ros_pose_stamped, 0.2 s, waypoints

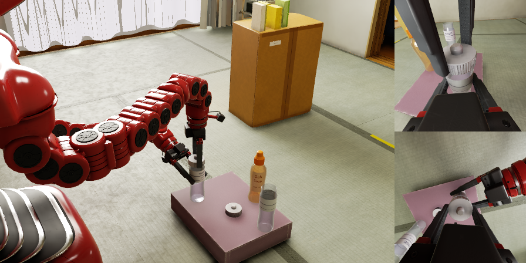R 680 22 251, 0 0 -100, 34 94 0, 55. L 681 17 179, 23 -86 -45, -96 -26 0, 53. Camera -18 -1082 1100, 47 74 -49, 85 -53 1
right_pose: {position: {x: 0.6803, y: 0.0217, z: 0.2515}, orientation: {x: 0.175, y: 0.985, z: -0.001, w: 0.002}}
right_gripper: {position: 0.0554}
left_pose: {position: {x: 0.6806, y: 0.0170, z: 0.1789}, orientation: {x: 0.677, y: -0.517, z: 0.416, w: 0.318}}
left_gripper: {position: 0.0529}

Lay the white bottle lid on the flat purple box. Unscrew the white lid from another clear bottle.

right_pose: {position: {x: 0.6802, y: 0.0212, z: 0.2661}, orientation: {x: 0.142, y: 0.990, z: 0.001, w: -0.001}}
right_gripper: {position: 0.0457}
left_pose: {position: {x: 0.6813, y: 0.0153, z: 0.1778}, orientation: {x: 0.679, y: -0.517, z: 0.416, w: 0.315}}
left_gripper: {position: 0.0749}
